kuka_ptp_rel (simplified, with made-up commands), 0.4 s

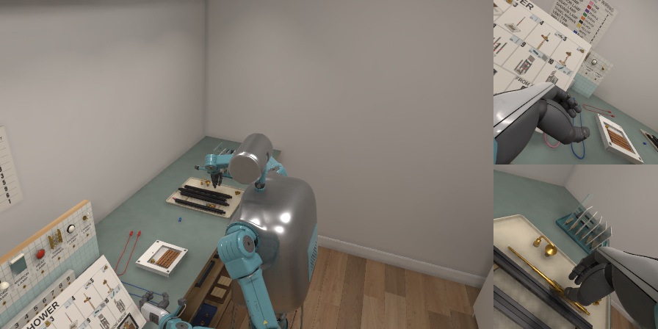R joints 75 65 -75 80 46 -91 107, 510 -565 63, 0 1 -100, 0 -100 -1, 16, tips 15 32 124, 21 63 126, 4 63 125. L joints -29 15 38 127 101 -53 12, 348 303 111, 36 -89 -26, -93 -38 0, 31, tips 15 -23 125, 21 -70 125, 4 -70 125. Torso joints 250. Base. Camera -212 1084 1125, 28 -84 -46, -94 -34 6

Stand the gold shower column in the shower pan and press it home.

R: PTP_REL {A1 -0.35, A2 -0.19, A3 -0.05, A4 -0.30, A5 -0.12, A6 0.39, A7 0.16}
R: GRIP(17.1)
R: SET_thumb({thumb_x 0.0, thumb_y -1.2, thumb_z -0.5})
R: SET_index({index_x -0.1, index_y 1.4, index_z 0.1})
L: GRIP(31.1)
